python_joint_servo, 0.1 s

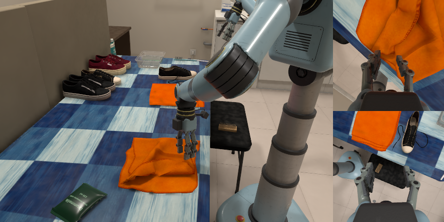R joints 47 5 74 29 -108 -61, 620 -190 1049, 18 39 -90, 94 -35 3, 75. L joints -43 62 116 44 -74 115, 147 474 805, -17 12 -98, 98 -3 -18, 42. Torso joints 533. Camera -406 968 1391, 70 -52 -49, -59 -81 1
right.servo_j([0.820, 0.087, 1.298, 0.504, -1.893, -1.067])
right.gripper.move(0.075)
left.servo_j([-0.749, 1.081, 2.022, 0.775, -1.285, 2.000])
left.gripper.move(0.042)
torso.move(0.533)

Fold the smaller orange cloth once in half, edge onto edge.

left.servo_j([-0.814, 1.168, 2.023, 0.826, -1.155, 2.182])
